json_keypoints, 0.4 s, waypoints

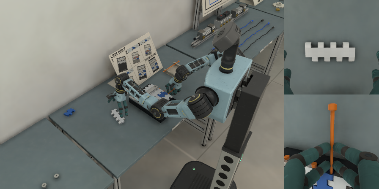R 417 -158 52, 33 -7 -94, -93 13 -34, 2, tips 19 -9 130, 19 10 130, -19 9 130, -19 -10 130. L 608 197 74, 8 19 -98, 92 -38 0, 112, tips 19 79 124, 19 -79 123, -19 -79 123, -19 79 123. Base. Camera -215 1156 1327, 41 -62 -67, -83 -55 0
{"right": {"points": [376.4, -149.9, 165.3, 426.9, -159.4, 56.3, 406.3, -156.4, 48.7], "thumb": [18.6, -8.7, 130.4], "index": [18.6, 9.6, 130.0], "middle": [-18.6, 8.6, 130.3], "ring": [-18.6, -9.7, 130.1]}, "left": {"points": [598.3, 173.5, 191.7, 669.0, 171.3, 74.5, 547.4, 221.9, 74.2], "thumb": [18.6, 78.7, 123.5], "index": [18.6, -78.8, 123.4], "middle": [-18.6, -78.7, 123.2], "ring": [-18.6, 79.0, 123.0]}, "base": [0.0, 0.0, 0.000]}

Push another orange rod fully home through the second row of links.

{"right": {"points": [376.4, -150.0, 165.4, 434.6, -160.5, 59.2, 398.5, -155.3, 46.0], "thumb": [18.6, -18.1, 130.6], "index": [18.6, 17.8, 130.2], "middle": [-18.6, 17.2, 130.6], "ring": [-18.6, -17.8, 130.3]}, "left": {"points": [598.3, 173.4, 191.7, 669.0, 171.2, 74.5, 547.4, 221.8, 74.2], "thumb": [18.6, 78.9, 123.5], "index": [18.6, -79.1, 123.2], "middle": [-18.6, -78.9, 122.9], "ring": [-18.6, 79.4, 122.9]}, "base": [0.1, 0.0, 0.000]}
